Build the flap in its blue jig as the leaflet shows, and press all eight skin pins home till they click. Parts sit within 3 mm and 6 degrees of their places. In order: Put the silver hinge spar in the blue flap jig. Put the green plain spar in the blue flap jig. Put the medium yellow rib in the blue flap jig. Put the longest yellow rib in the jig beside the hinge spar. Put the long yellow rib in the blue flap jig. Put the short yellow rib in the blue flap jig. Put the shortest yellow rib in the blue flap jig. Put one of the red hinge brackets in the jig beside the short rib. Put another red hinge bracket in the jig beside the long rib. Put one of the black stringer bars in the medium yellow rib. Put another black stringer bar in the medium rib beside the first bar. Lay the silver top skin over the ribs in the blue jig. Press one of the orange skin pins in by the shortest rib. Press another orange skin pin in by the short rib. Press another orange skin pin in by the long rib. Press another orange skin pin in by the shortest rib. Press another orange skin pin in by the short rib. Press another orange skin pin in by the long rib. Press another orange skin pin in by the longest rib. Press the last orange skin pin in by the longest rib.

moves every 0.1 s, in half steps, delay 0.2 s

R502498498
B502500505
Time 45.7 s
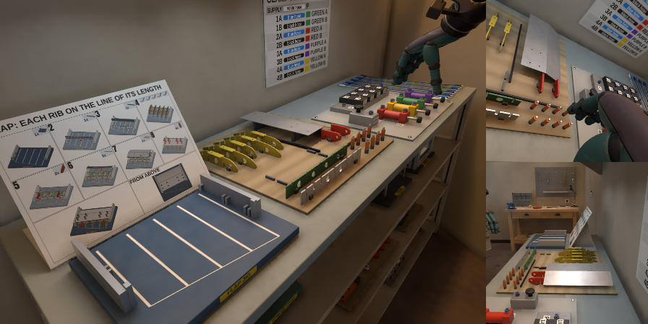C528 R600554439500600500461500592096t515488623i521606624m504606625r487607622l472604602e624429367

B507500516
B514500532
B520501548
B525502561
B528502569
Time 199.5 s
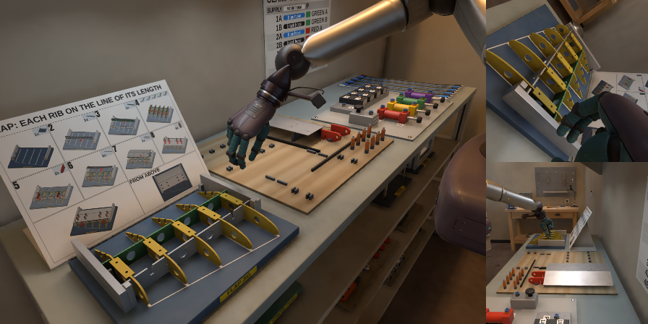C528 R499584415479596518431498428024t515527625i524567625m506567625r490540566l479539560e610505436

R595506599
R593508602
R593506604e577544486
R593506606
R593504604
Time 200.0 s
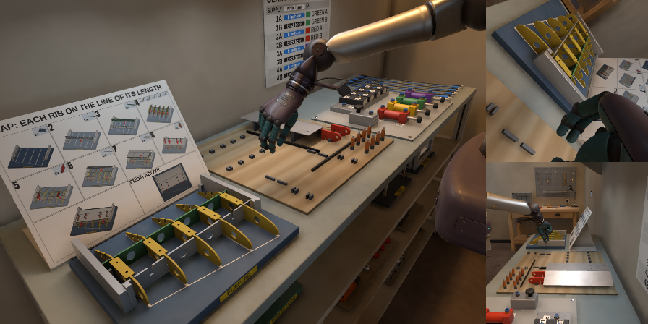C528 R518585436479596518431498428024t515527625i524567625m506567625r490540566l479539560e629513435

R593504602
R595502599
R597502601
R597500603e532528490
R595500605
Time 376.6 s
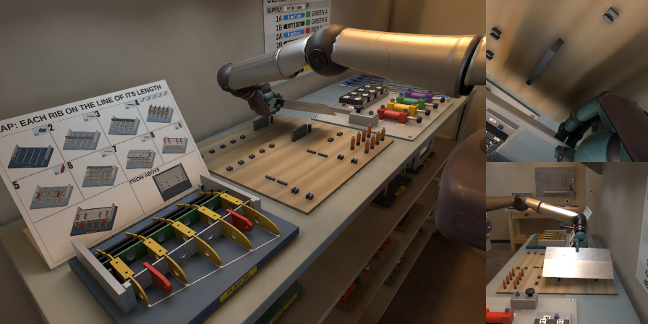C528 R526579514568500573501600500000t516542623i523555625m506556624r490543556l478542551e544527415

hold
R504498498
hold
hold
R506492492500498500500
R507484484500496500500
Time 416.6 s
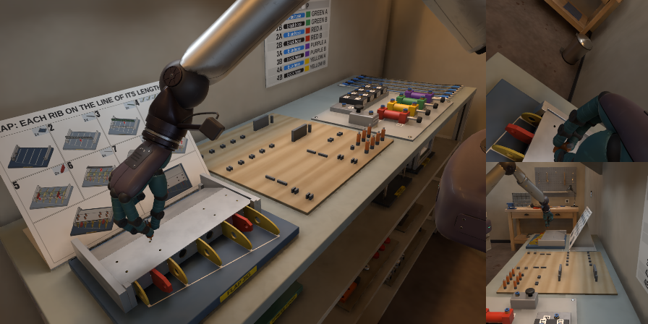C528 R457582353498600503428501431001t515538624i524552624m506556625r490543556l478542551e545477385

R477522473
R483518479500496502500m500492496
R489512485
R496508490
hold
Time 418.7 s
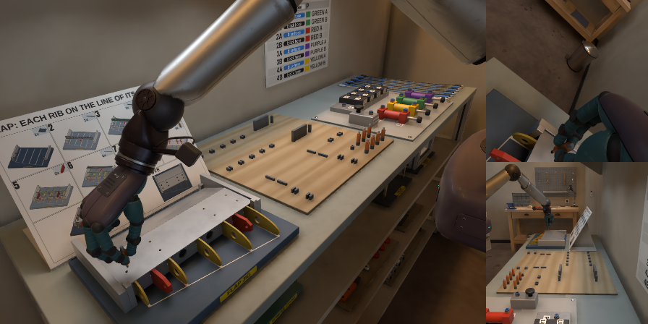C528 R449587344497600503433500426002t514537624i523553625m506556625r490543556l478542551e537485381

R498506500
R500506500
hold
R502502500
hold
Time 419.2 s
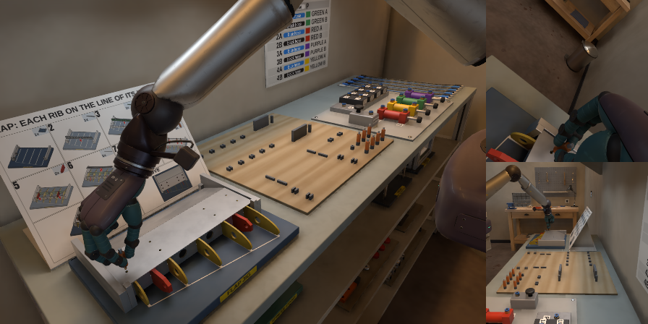C528 R448589344496600503433500426002t514537624i523553625m506556625r490543556l478542551e536486381

R502500500
hold
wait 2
R504500502502500502500
R504502502
R504504502
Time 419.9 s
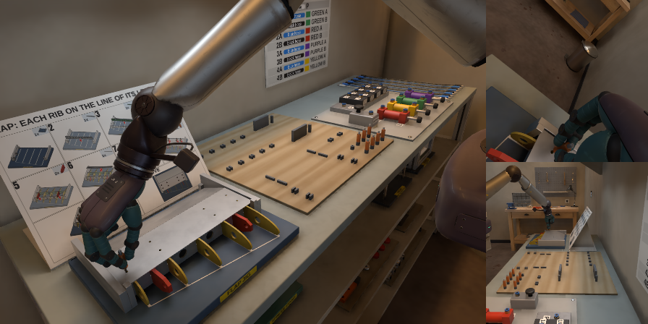C528 R448589344496600503433500426002t514537624i523553625m506556625r490543556l478542551e536487382

hold
R504504500
R504504500
R504504500
R504504500
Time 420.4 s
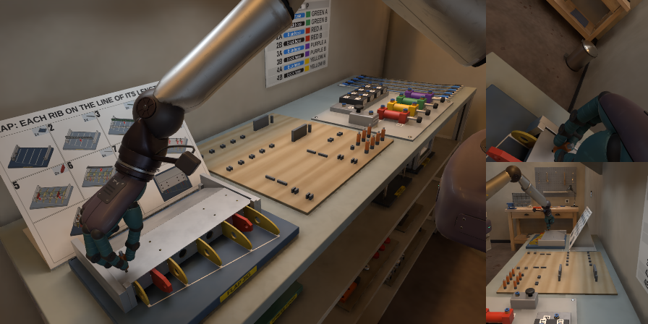C528 R448590344495600504433500426002t514537624i523553625m506556625r490543556l478542551e536487382

R502506500
R502506500t499510497i500498499m499491496
R502506500t499512496i500497499
R502498500m500490495
hold
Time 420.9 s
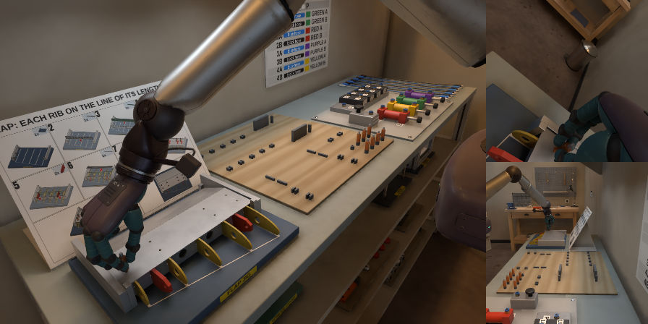C528 R448591344495600504433500426001t514538624i523552624m506556625r490543556l478542551e536487382

hold
Rm499490495
hold
hold
Rt499510497i499500500
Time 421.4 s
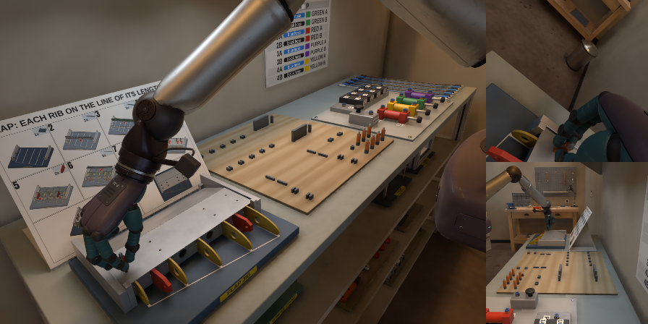C528 R448591344495600504433500426001t514538624i524552624m506556625r490543556l478542551e536487382

R504500500t500511496i499499500
R504506500
R504510500t500512496i500498499
R504514502m499489495
Rt500514495i499497499m499488494
Rt500516494i499497499
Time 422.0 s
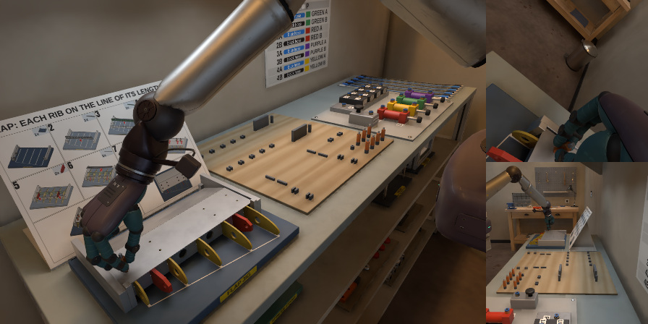C528 R448591344495600504433500426001t514538624i523552625m506556625r490543556l478542551e536487382

R504508500t501517494i499496499m500488494
R504508500
R504510500m500487493
hold
hold
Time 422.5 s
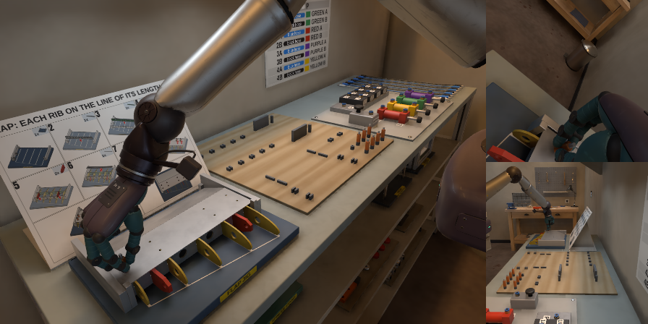C528 R448592344495600504433500426000t514539624i523551625m506556625r490543556l478542551e535488382

hold
R506508500
hold
hold
R504508500
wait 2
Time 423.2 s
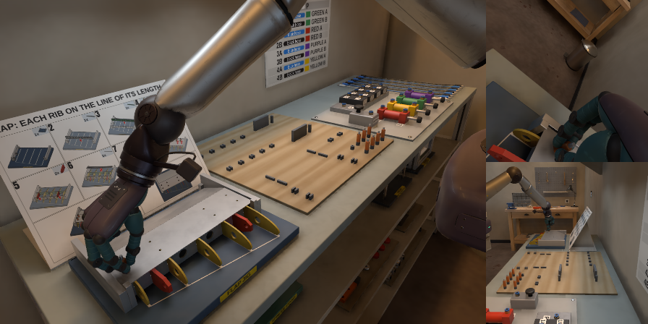C528 R448593344495600504433500426000t514538624i524551625m506556625r490543556l478542551e535488382

hold
R506504500t500511496i499498499m499491496
Rt500503499i500499500m500498499
R506502500t500498500i500502500m500502500
Rt500497500i500504500m500504500
R504502500t500494500i500509500m500506500r500499501l500500501
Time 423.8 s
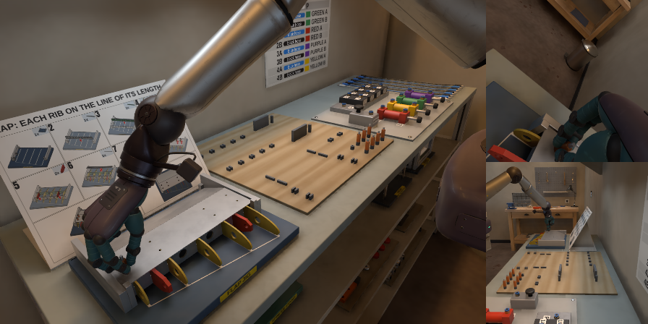C528 R448593344495600504433500426001t514538624i524551625m506556625r490543556l478542551e535488382

Rt501492500i500512500m500507500r500498503l500499504
Rt501495500i500510500r500499503l501497504
Ri500505501m500502501r500499506l500499504
Rt500500501i500501501r500499505l500500503
Rm500499500r500500503l500500503
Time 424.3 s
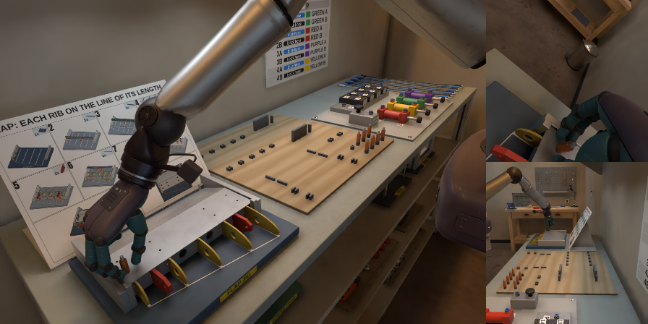C528 R448593344495600504433500426019t515530624i524563625m506565625r490541559l478540554e535489382

Rr500500502
Rr500500502l501500502
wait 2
R502490500r500499501l500499501
R502482500
R502468500
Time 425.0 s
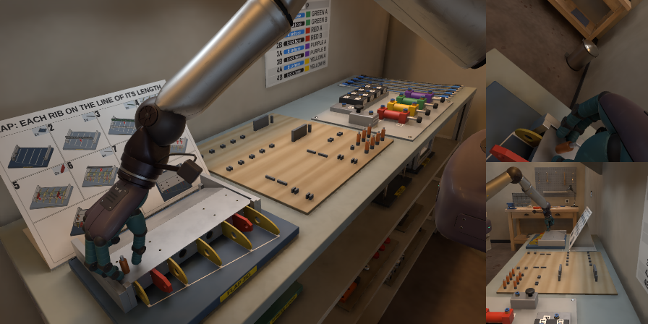C528 R448593344495600504433500426020t515530625i524564626m506565625r490541565l479540559e535488382

R502460500t500499500
R508452506500502500500
R517452513
R534454532500506500500
R553460553500510500500
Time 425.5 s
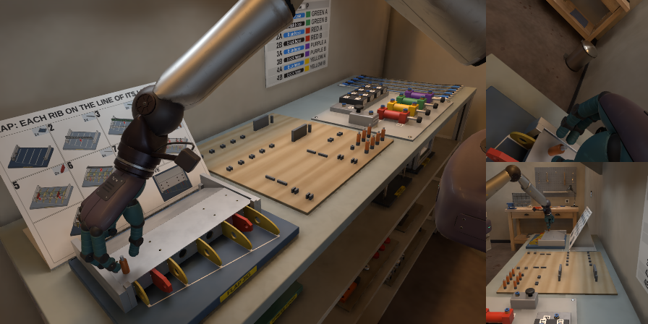C528 R448588344495600504433500426020t515529625i524564626m506565625r490540566l478539560e537485381

R570470573500518500500
R584482584500524500500
R595492591498530500500
R599498597498532498500
R603502601498534498500
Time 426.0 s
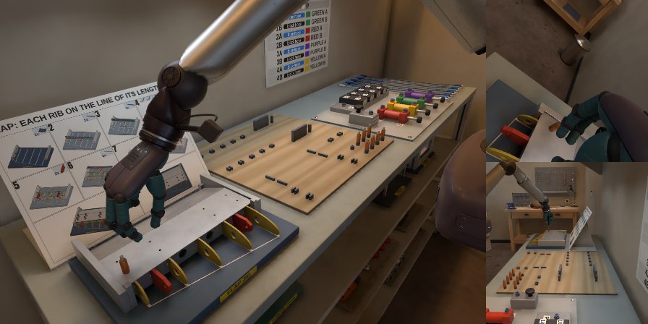C528 R457581354495600504427500432021t515529625i524564626m506565625r490540566l478539560e547476386

R603506603498536498500
R603506601498536500500
R603504599500536500500
R605504597500536500500
R607504597500536500500
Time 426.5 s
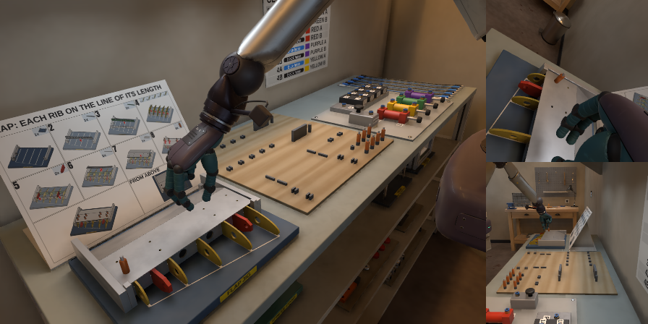C528 R475581371497600504415499448021t515529625i524564626m506565625r490540566l478539560e563468396

R607506601498536498500
R607504603498536498500
R605504605498536498500
R603502605498536500500
R603500607500536500500
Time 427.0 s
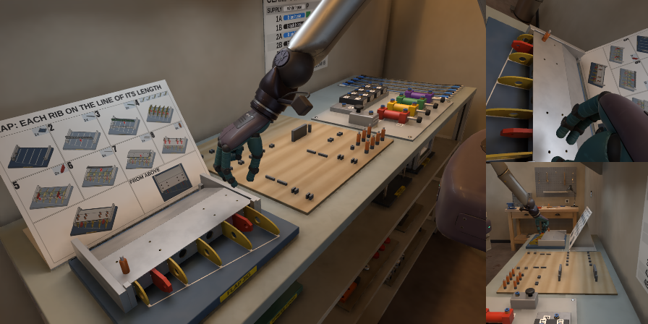C528 R497583392498600504404499473021t515529625i524564626m506565625r490540566l478539560e582465404

R603500605500536500500
R605500605500536500500
R605502603498538500500
R605502603498538500500
R605502603498536498500
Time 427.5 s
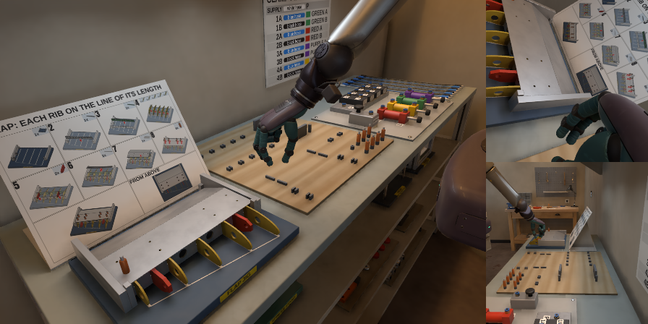C528 R515583410498600503400499494021t515529625i524564626m506565625r490540566l478539560e601464408

R603502603498536498500
R603504603500536498500
R603506603500536500500
R605508601500536500500e556506491
R605506601498536500500e548506492
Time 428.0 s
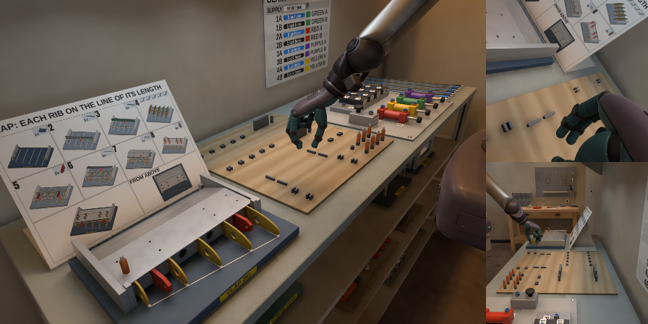C528 R537583432499600502402499521021t515529625i524564626m506565625r490540566l478539560e618464408

R603504601498536500500
R601502603498536500500
R601502603500536498500
R603502605500538498500
R603504603500536498500
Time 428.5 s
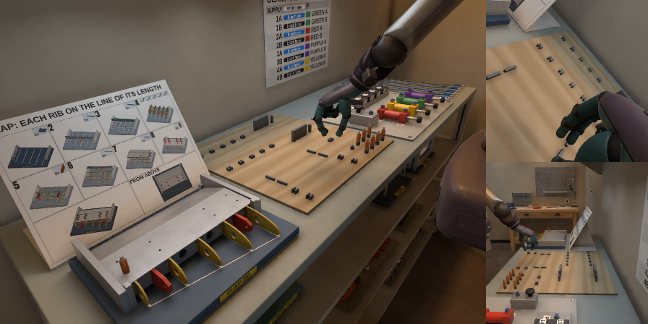C528 R557585452500600501410499544021t515529625i524564626m506565625r490540566l478539560e628466407

R597514593500530500500
R586524582500522500500
R571534569500516500500
R561540559500512500500
R542542540
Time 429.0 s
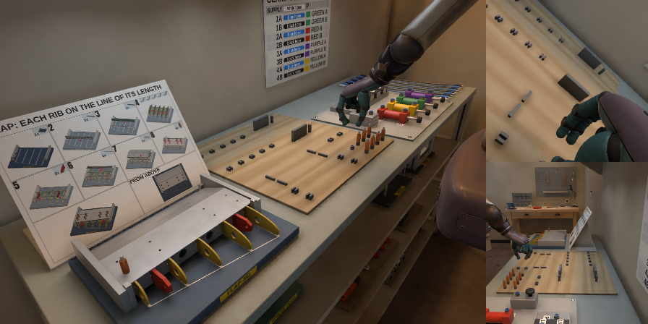C528 R576587471500600500422500563021t515529625i524564626m506565625r490540566l478539560e633469408

R525540523
R510536507
R504532500
R502524498
R500518498
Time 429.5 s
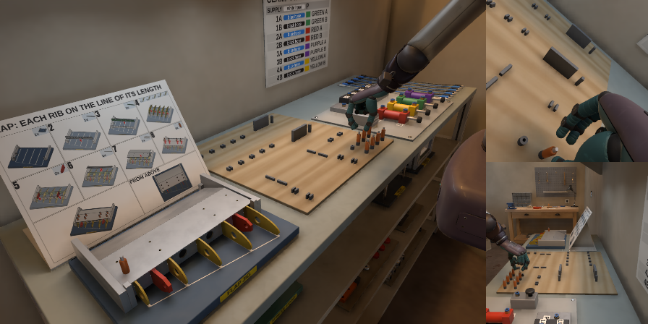C528 R584594479500600500425500567021t515529625i524564626m506565625r490540566l478539560e637477414

hold
R500504498
hold
hold
hold
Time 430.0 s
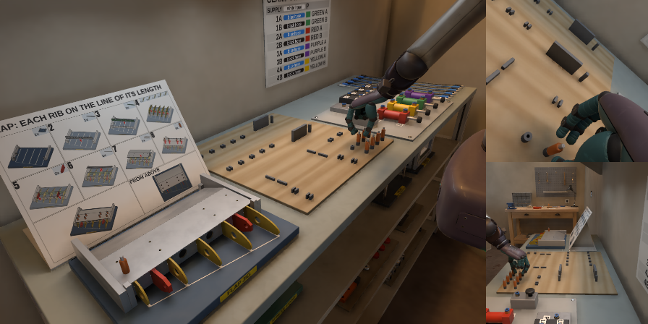C528 R584598479500600500425500567021t515529625i524564626m506565625r490540566l478539560e638479416

hold
hold
R498498496
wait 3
R500500496
hold
hold
R500500496
R500502496500502500500
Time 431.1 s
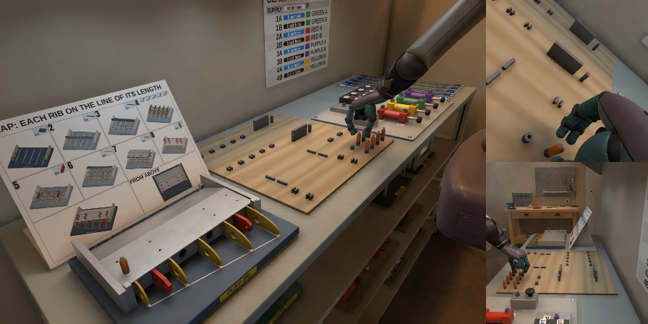C528 R584598479500600500425500567021t515529625i524564626m506565625r490540566l478539560e638479416

R500506496
R500510494
R500512494
R498512494
R500508496
R500506496
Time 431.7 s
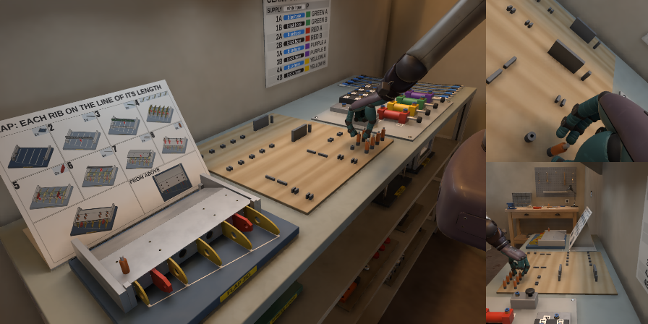C528 R584600479500600500426500567021t515529625i524564626m506565625r490540566l478539560e639480416

hold
hold
hold
Rt500507500i500495500m500495500
hold
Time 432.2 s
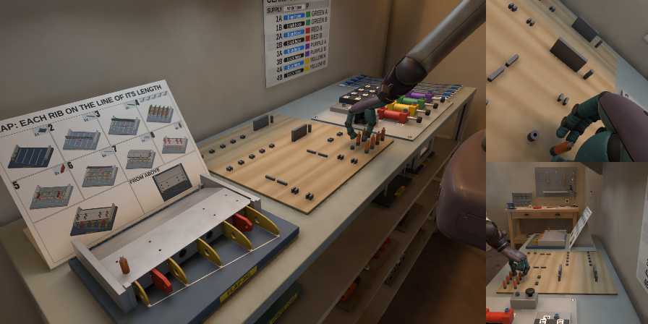C528 R584601478500600500426500567021t515529625i524564626m506565625r490540566l478539560e639482417

Rt500507500i500494500m500495500
Rt500506500i500494500m500495500
Rt500506500i500494500m500495500
Rt500501499i500494499m500500499
Rt500506498i500498499m500497498
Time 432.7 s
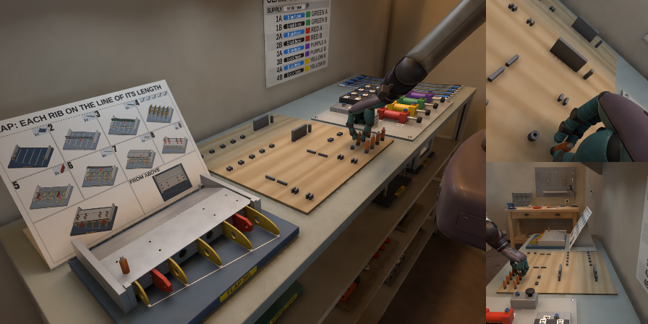C528 R584601478500600500426500567007t515536625i524557626m506559626r490540566l478539560e639482417

Rt501512496i499498498m500494497r500501498l501501498
Rt501513496i499498499m500493498r500500497
Ri499497499r500500497l501500497
Rm499492497r500500497l500500497
Rr500500497
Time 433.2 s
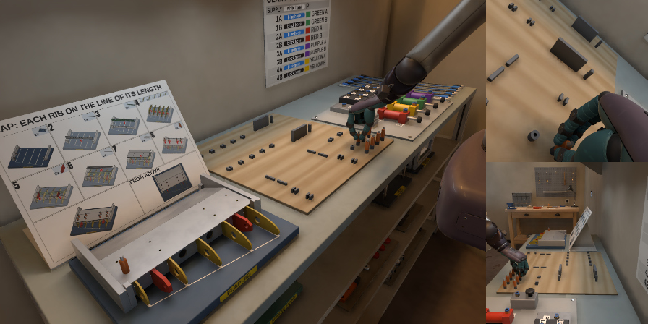C528 R584601478500600500426500567002t515540624i524554625m507559626r490540564l479540558e639482417

Rr500500497l500500498
Rt500510497r500500497l501501498
R500496498
R500490498r500501497l500501498
R500484498
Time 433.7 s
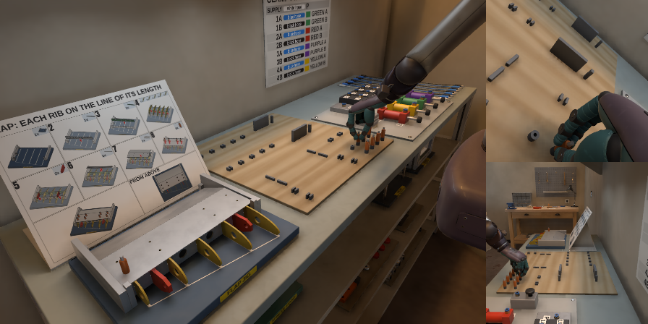C528 R584601478500600500426500567001t515540624i523554625m506559626r490540559l479540554e640482417

R500478498
R500472498m500492496r500501499l500501499
R500466498
R500464496
R500458496r499501499l500500499
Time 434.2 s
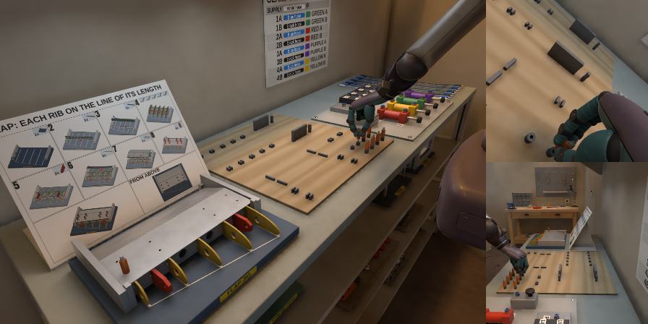C528 R584598478500600500426500567001t515540625i523553625m506559626r490541557l478541552e639479416

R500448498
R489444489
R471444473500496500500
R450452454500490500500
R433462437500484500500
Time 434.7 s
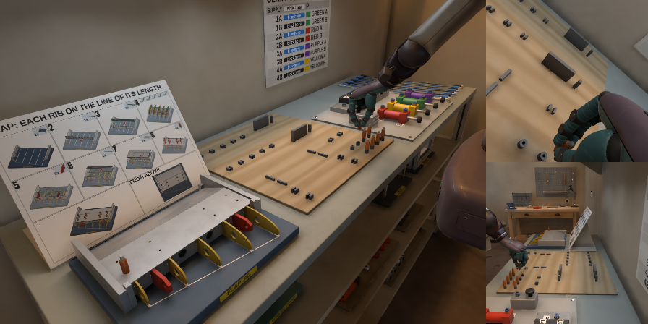C528 R583589478500600500426500567001t515540625i523553625m506559626r490542556l478542551e636473411

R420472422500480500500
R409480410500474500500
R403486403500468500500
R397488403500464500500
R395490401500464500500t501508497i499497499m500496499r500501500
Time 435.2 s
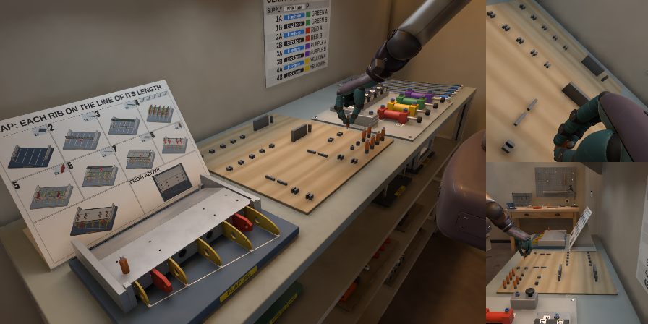C528 R569583465500600500419500558000t515540625i523553625m506558625r490542556l478542551e630466406

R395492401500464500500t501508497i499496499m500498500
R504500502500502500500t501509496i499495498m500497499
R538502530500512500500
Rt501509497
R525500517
